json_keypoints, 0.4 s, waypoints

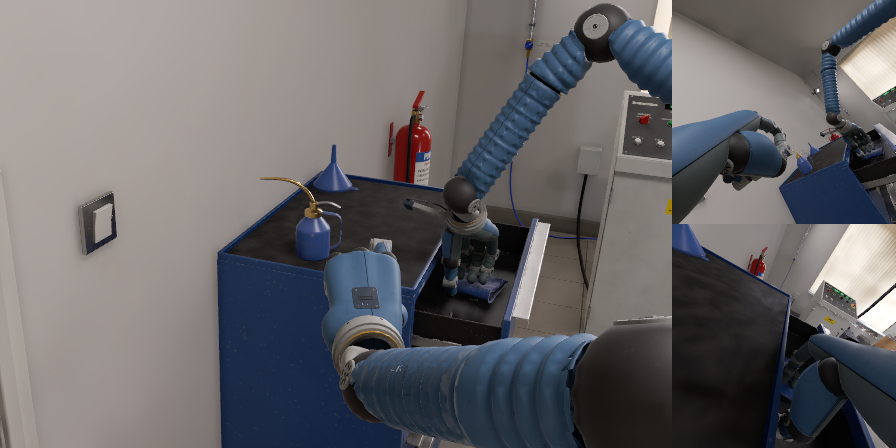R 640 -585 61, 4 -4 -100, -18 -98 3, 66, tips 25 30 197, 37 122 200, 7 122 199, -22 123 193. L 687 68 292, 32 -70 -64, -27 58 -77, 0, tips 56 -124 151, 50 -175 193, 10 -64 104, -18 -60 95. Camera 411 1042 840, 30 -88 -37, -94 -33 4
{"right": {"points": [634.5, -579.7, 181.2, 647.4, -542.1, 60.1, 631.6, -626.9, 62.8], "thumb": [25.0, 30.2, 197.4], "index": [37.4, 122.4, 199.5], "middle": [7.4, 122.4, 199.0], "ring": [-21.6, 123.0, 193.4]}, "left": {"points": [648.8, 151.0, 369.3, 684.6, 73.4, 284.5, 690.0, 61.7, 299.8], "thumb": [55.7, -124.0, 150.9], "index": [50.5, -175.2, 193.4], "middle": [9.8, -64.1, 103.6], "ring": [-18.4, -60.4, 94.8]}}

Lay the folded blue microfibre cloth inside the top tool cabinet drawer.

{"right": {"points": [635.3, -579.6, 163.7, 648.0, -541.2, 42.8, 632.4, -626.1, 45.0], "thumb": [24.9, 30.1, 197.4], "index": [37.5, 122.8, 199.5], "middle": [7.3, 122.9, 199.1], "ring": [-22.1, 123.5, 193.3]}, "left": {"points": [648.8, 150.6, 369.5, 684.6, 73.0, 284.6, 690.0, 61.3, 299.9], "thumb": [55.6, -124.0, 150.8], "index": [50.8, -174.8, 194.1], "middle": [9.8, -64.1, 103.5], "ring": [-18.4, -60.8, 95.1]}}
